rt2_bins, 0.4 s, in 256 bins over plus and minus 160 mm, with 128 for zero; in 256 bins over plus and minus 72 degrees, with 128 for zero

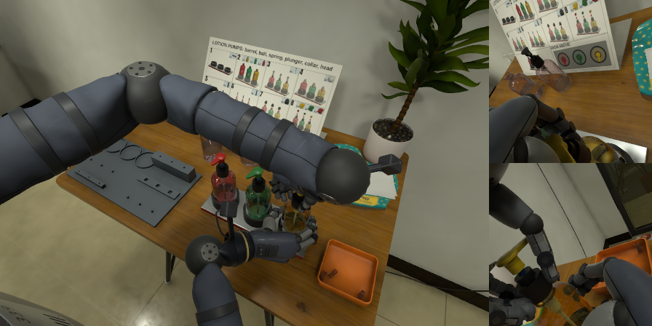R 508 -69 83, 94 7 -34, 8 -100 0, 53, tips 15 12 124, 24 80 125, 7 81 125, -10 43 56, -22 42 50. L 512 -68 142, 0 0 -100, -66 -75 0, 21, tips 14 -28 124, 22 -64 125, 5 -63 125, -13 -59 122, -28 -60 109. Base. Camera 174 -165 604, 57 39 -72, 56 -83 -1

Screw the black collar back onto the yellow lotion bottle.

0 128 128 128 128 128 128 152 128 128 128 128 128 128 128 128 128 128 128 128 128 128 128 128 128 128 128 129 45 240 127 128 127 128 128 128 128 128 128 128 128 128 128 128 128 128 128 128
